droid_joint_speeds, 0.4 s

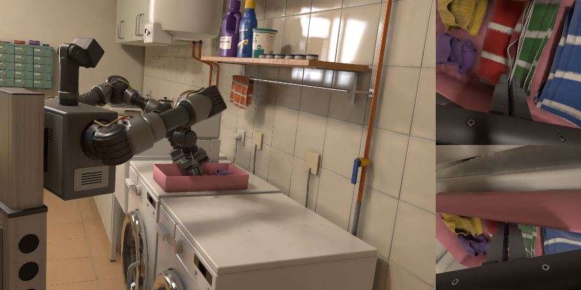R joints 112 6 -117 99 -62 -13 110, 616 -62 904, 51 2 -86, -82 32 -48, 4. L joints 110 14 -123 87 -37 4 -126, 667 58 904, 38 -34 -86, -82 32 -48, 4. Torso joints 637. Base. Camera -591 -1349 1375, 70 69 -18, 71 -70 8

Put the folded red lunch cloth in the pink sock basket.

[-0.06, 0.03, 0.04, -0.05, 0.04, 0.14, -0.06, 1.00, -0.03, -0.04, -0.02, -0.08, -0.07, 0.16, 0.00, 1.00, 0.000, 0.000, 0.000, 0.000]
